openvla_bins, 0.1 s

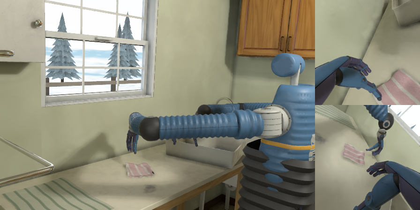R 177 242 1900, -5 99 16, -97 -9 21, 116, tips 15 -27 139, 23 111 142, 6 111 142, -11 112 138. L -152 292 1942, -3 100 5, 31 6 -95, 61, tips 15 -4 143, 23 -81 142, 6 -80 142, -10 -82 137. Camera 703, 5 -99 -16

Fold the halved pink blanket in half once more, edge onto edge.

128 128 128 128 128 128 255 128 128 128 128 128 128 128 128 128 128 128 128 133 140 127 131 128 129 126 128 126 129 128 128 128 128 127 128 128 128 128
